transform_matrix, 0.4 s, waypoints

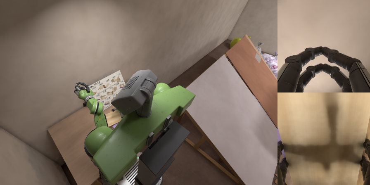R 449 -166 30, 2 0 -100, 97 -24 2, 126, tips 19 -77 145, 18 76 144, -18 77 145, -18 -77 145. L 583 73 494, 100 -7 1, 6 89 46, 0, tips 19 2 145, 18 -6 147, -18 -5 145, -18 3 145. Base. Camera -171 251 1158, 47 -49 -74, -70 -71 3
right matrix: 0.243 0.970 0.024 0.449 0.970 -0.243 0.001 -0.166 0.006 0.023 -1.000 0.030; gripper: 0.126; thumb: 0.019 -0.077 0.145; index: 0.018 0.076 0.144; middle: -0.018 0.077 0.145; ring: -0.018 -0.077 0.145
left matrix: 0.037 0.056 0.998 0.583 0.456 0.887 -0.067 0.073 -0.889 0.457 0.007 0.494; gripper: 0.000; thumb: 0.019 0.002 0.145; index: 0.018 -0.006 0.147; middle: -0.018 -0.005 0.145; ring: -0.018 0.003 0.145
base: 0.000 0.000 0.000

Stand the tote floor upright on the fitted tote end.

right matrix: 0.243 0.970 0.024 0.449 0.970 -0.243 0.000 -0.167 0.006 0.023 -1.000 0.034; gripper: 0.119; thumb: 0.019 -0.044 0.151; index: 0.018 0.022 0.150; middle: -0.018 0.020 0.150; ring: -0.018 -0.021 0.150
left matrix: 0.036 0.055 0.998 0.583 0.457 0.887 -0.065 0.072 -0.889 0.458 0.007 0.494; thumb: 0.019 -0.032 0.118; index: 0.018 0.042 0.102; middle: -0.018 0.040 0.105; ring: -0.018 -0.041 0.103
